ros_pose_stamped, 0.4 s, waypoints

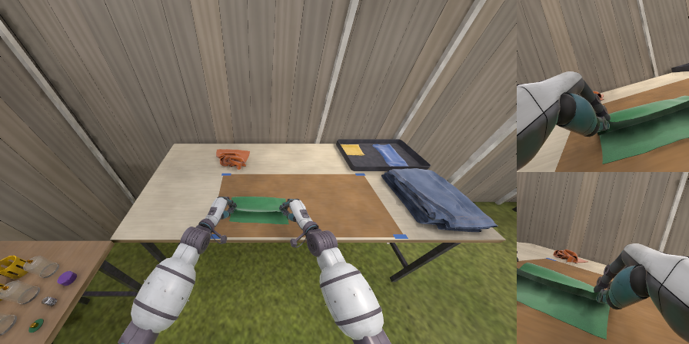R 624 -128 844, 55 39 -74, 80 0 60, 0, tips 21 53 153, 33 64 155, 6 63 154. L 637 128 845, 56 -39 -74, -80 -1 -60, 0, tips 21 -54 153, 30 -66 156, 6 -63 155. Base. Head 0 42. Camera 117 0 1552, 74 0 -67, 0 -100 0
right_pose: {position: {x: 0.6240, y: -0.1276, z: 0.8440}, orientation: {x: 0.612, y: 0.702, z: 0.354, w: 0.086}}
right_gripper: {position: 0.0000}
right_thumb: {thumb_x: 0.0207, thumb_y: 0.0530, thumb_z: 0.1533}
right_index: {index_x: 0.0330, index_y: 0.0643, index_z: 0.1547}
right_middle: {middle_x: 0.0060, middle_y: 0.0634, middle_z: 0.1542}
left_pose: {position: {x: 0.6365, y: 0.1280, z: 0.8451}, orientation: {x: -0.615, y: 0.699, z: -0.353, w: 0.087}}
left_gripper: {position: 0.0000}
left_thumb: {thumb_x: 0.0212, thumb_y: -0.0536, thumb_z: 0.1534}
left_index: {index_x: 0.0296, index_y: -0.0664, index_z: 0.1556}
left_middle: {middle_x: 0.0063, middle_y: -0.0633, middle_z: 0.1546}
base: {forward: 0.0000, left: 0.0000, turn_left: 0.000}
head: {pan: -0.001, tilt: 0.732}

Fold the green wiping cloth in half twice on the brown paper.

right_pose: {position: {x: 0.6134, y: -0.1277, z: 0.8337}, orientation: {x: 0.614, y: 0.703, z: 0.349, w: 0.081}}
right_thumb: {thumb_x: 0.0247, thumb_y: 0.0798, thumb_z: 0.1418}
right_index: {index_x: 0.0291, index_y: 0.0469, index_z: 0.1471}
right_middle: {middle_x: 0.0066, middle_y: 0.0560, middle_z: 0.1505}
left_pose: {position: {x: 0.6261, y: 0.1280, z: 0.8346}, orientation: {x: -0.616, y: 0.702, z: -0.348, w: 0.080}}
left_thumb: {thumb_x: 0.0243, thumb_y: -0.0799, thumb_z: 0.1424}
left_index: {index_x: 0.0287, index_y: -0.0467, index_z: 0.1473}
left_middle: {middle_x: 0.0060, middle_y: -0.0556, middle_z: 0.1504}
base: {forward: 0.0001, left: 0.0001, turn_left: 0.000}
head: {pan: -0.001, tilt: 0.731}
